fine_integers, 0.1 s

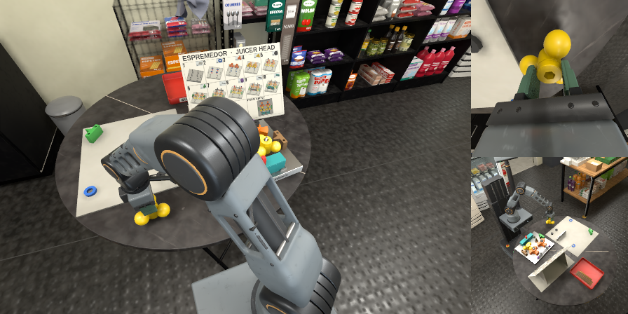R 419 264 73, 0 0 -100, -100 -8 0, 40. Base. Head -20 49. Camera 13 140 665, 62 -23 -75, -34 -94 0
41917,26421,7279,23067,-21249,-2,3958,0,0,0,-3509,8509

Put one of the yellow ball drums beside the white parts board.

41917,26431,6969,23068,-21254,-2,2981,4,0,1,-3535,8504
